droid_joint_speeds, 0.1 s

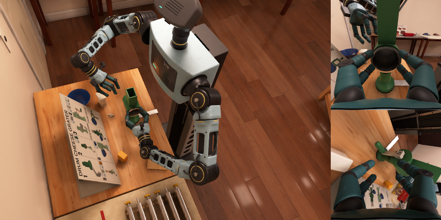R joints 14 53 -26 119 95 -98 -90, 297 -165 170, -41 50 -76, -56 53 64, 46, tips 19 -31 131, 19 32 131, -19 31 131, -19 -31 131. L joints 35 53 -92 107 -10 42 132, 248 -10 140, -17 -99 0, -99 17 2, 50, tips 19 33 130, 19 -33 131, -19 -33 131, -19 33 131. Torso joints 841. Base. Camera 548 602 1301, -33 -41 -85, -86 51 8

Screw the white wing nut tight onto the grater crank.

[0.90, -0.28, -1.03, -0.16, -0.66, -0.01, -1.32, 0.59, 0.000, 0.000, 0.000, 0.000, 0.000, 0.000, 0.000, 0.000, 0.000, 0.000, 0.000, 0.000, 0.00, 0.00, 0.00, 0.00, 0.00, 0.00, 0.00, 0.69, 0.000, 0.000, 0.000, 0.000, 0.000, 0.000, 0.000, 0.000, 0.000, 0.000, 0.000, 0.000, 0.001, 0.000, 0.000, 0.00]
